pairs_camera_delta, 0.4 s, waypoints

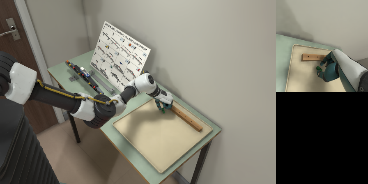R 133 81 1212, 0 73 68, 99 -8 9, 9, tips 15 30 124, 15 64 125, 6 44 75, -10 40 66, -22 39 60. Base. Camera 916, 0 -73 -68

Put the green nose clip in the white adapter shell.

position x=+0 y=+8 z=+8 rotation rx=+0.0 ry=+0.1 rz=-0.1 grip=+1 thumb thumb_x=+0 thumb_y=+1 thumb_z=+0 index index_x=+0 index_y=+1 index_z=+0 middle middle_x=+0 middle_y=+0 middle_z=+0 ring ring_x=+0 ring_y=+0 ring_z=+0 little little_x=+0 little_y=+0 little_z=-1 | base forward=+0 left=+0 turn_left=+0.0
